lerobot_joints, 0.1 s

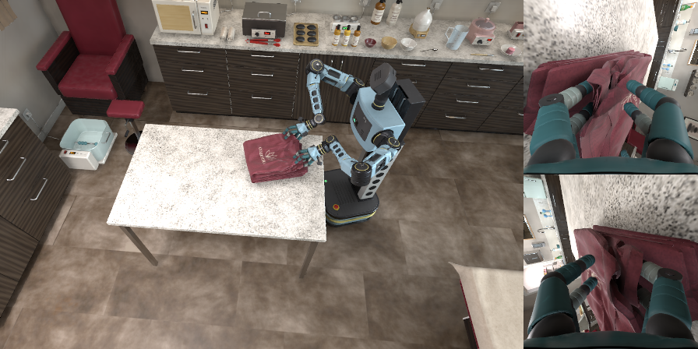R joints 115 30 -126 129 -147 75 117, 515 -91 99, 84 0 -54, -54 0 -84, 40, tips 19 -29 131, 19 28 131, -19 28 131, -19 -28 131. L joints 104 38 -116 132 -152 81 108, 503 97 99, 84 -1 -54, 54 0 84, 40, tips 19 29 131, 19 -28 131, -19 -28 131, -19 28 131. Torso joints 593. Base. Camera 949 1094 1540, -13 -55 -83, -98 21 1
{"right_j1.pos": 115.3, "right_j2.pos": 30.0, "right_j3.pos": -126.1, "right_j4.pos": 128.9, "right_j5.pos": -146.7, "right_j6.pos": 74.7, "right_j7.pos": 116.9, "right_grip.pos": 36, "right_thumb_x.pos": 18.6, "right_thumb_y.pos": -28.5, "right_thumb_z.pos": 131.1, "right_index_x.pos": 18.6, "right_index_y.pos": 27.9, "right_index_z.pos": 130.9, "right_middle_x.pos": -18.6, "right_middle_y.pos": 28.0, "right_middle_z.pos": 131.2, "right_ring_x.pos": -18.6, "right_ring_y.pos": -28.0, "right_ring_z.pos": 131.3, "left_j1.pos": 103.6, "left_j2.pos": 38.2, "left_j3.pos": -115.5, "left_j4.pos": 132.2, "left_j5.pos": -151.8, "left_j6.pos": 80.9, "left_j7.pos": 108.0, "left_grip.pos": 36, "left_thumb_x.pos": 18.6, "left_thumb_y.pos": 28.5, "left_thumb_z.pos": 131.2, "left_index_x.pos": 18.6, "left_index_y.pos": -28.0, "left_index_z.pos": 130.9, "left_middle_x.pos": -18.6, "left_middle_y.pos": -27.8, "left_middle_z.pos": 130.9, "left_ring_x.pos": -18.6, "left_ring_y.pos": 27.8, "left_ring_z.pos": 131.2, "t1.pos": 593.3, "forward.pos": 0.0, "left.pos": 0.0, "turn_left.pos": 0.0}

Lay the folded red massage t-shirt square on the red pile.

{"right_j1.pos": 116.0, "right_j2.pos": 30.8, "right_j3.pos": -125.3, "right_j4.pos": 130.9, "right_j5.pos": -144.5, "right_j6.pos": 75.4, "right_j7.pos": 116.4, "right_grip.pos": 39, "right_thumb_x.pos": 18.6, "right_thumb_y.pos": -29.8, "right_thumb_z.pos": 131.2, "right_index_x.pos": 18.6, "right_index_y.pos": 29.5, "right_index_z.pos": 130.8, "right_middle_x.pos": -18.6, "right_middle_y.pos": 29.5, "right_middle_z.pos": 131.1, "right_ring_x.pos": -18.6, "right_ring_y.pos": -30.4, "right_ring_z.pos": 131.5, "left_j1.pos": 104.0, "left_j2.pos": 38.6, "left_j3.pos": -114.5, "left_j4.pos": 134.1, "left_j5.pos": -149.4, "left_j6.pos": 82.0, "left_j7.pos": 107.7, "left_grip.pos": 39, "left_thumb_x.pos": 18.6, "left_thumb_y.pos": 29.8, "left_thumb_z.pos": 131.3, "left_index_x.pos": 18.6, "left_index_y.pos": -29.5, "left_index_z.pos": 130.8, "left_middle_x.pos": -18.6, "left_middle_y.pos": -29.4, "left_middle_z.pos": 130.8, "left_ring_x.pos": -18.6, "left_ring_y.pos": 29.5, "left_ring_z.pos": 131.2, "t1.pos": 593.3, "forward.pos": -0.1, "left.pos": 0.1, "turn_left.pos": 0.0}
